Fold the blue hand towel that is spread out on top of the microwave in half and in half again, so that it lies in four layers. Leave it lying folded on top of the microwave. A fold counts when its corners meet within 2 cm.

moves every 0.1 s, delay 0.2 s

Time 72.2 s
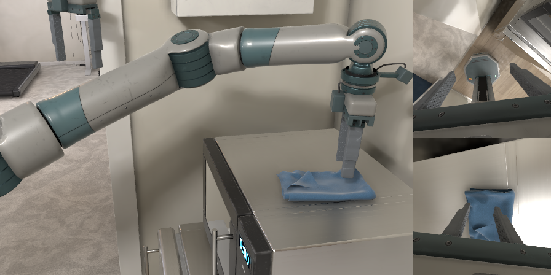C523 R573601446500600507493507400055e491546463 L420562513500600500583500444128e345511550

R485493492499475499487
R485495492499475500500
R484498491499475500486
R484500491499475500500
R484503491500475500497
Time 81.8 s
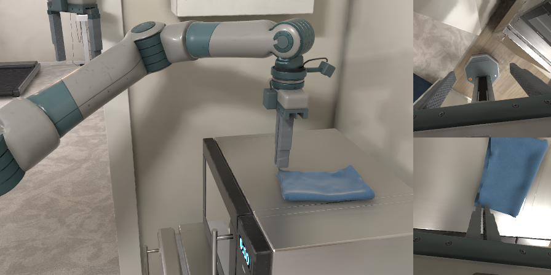C523 R541605451500600501513501401006e468548492 L420562513500600500583500444128e345511550

R496512500
R497509500
hold
hold
hold
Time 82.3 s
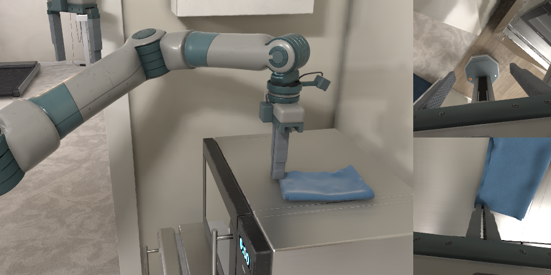C523 R540610451500600500513500401006e467551494 L420562513500600500583500444128e345511550

R499502500500500500500
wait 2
R499492500
R501481501
R509471502
R516467504
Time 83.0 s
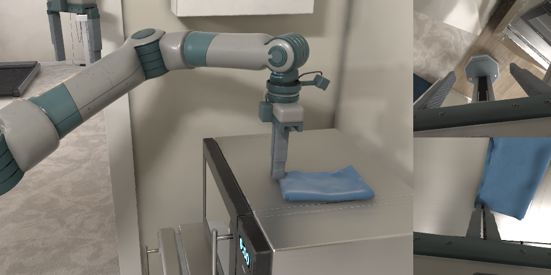C523 R540609451500600500513500401006e467550493 L420563513500600500583500444128e345511550

R522473505
R523484506
R518493505
hold
hold
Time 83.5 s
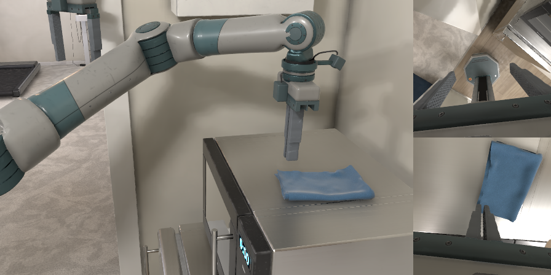C523 R549600454499600500513500401006e472547487 L420562513500600500583500444128e345511550

hold
hold
hold
R487500496
R476503494500501500500e486499512
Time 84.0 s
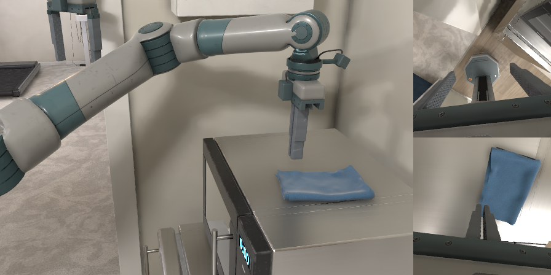C523 R549599454500600500513500401006e473547487 L420562513500600500583500444128e345511550

R468509492
R469515493500502499500
R478519495
R488519497
R495517499
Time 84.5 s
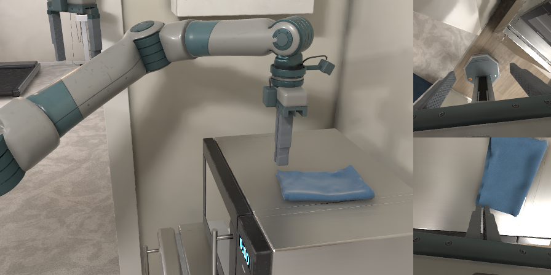C523 R540604451501600501511501401006e466547493 L419562513500600500583500444128e345511550

R497515499
R497512500
R497508500
R498504500
hold
